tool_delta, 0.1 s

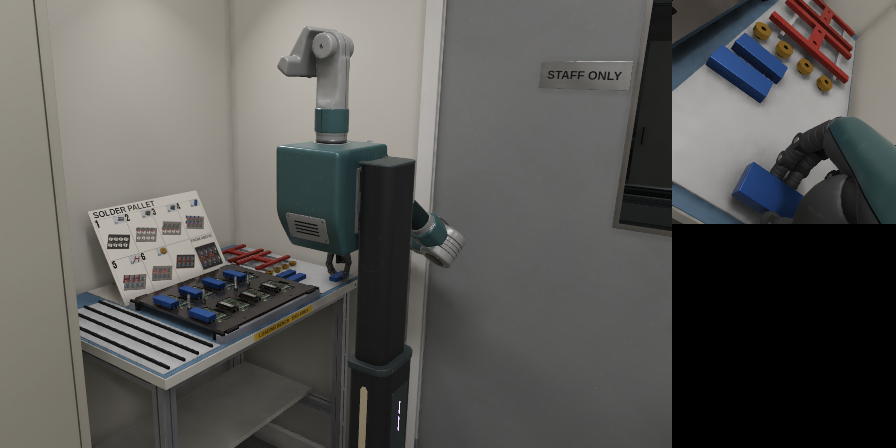R 24 647 1795, 0 100 0, -82 0 57, 25, tips 15 27 124, 23 67 125, 6 66 125, -10 40 63, -21 39 57. Base. Camera 669, 1 26 97, 100 -2 0

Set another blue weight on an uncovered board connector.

R509502478500500498485t501516495i499491498m500493497r500500498l501501498 B500500500
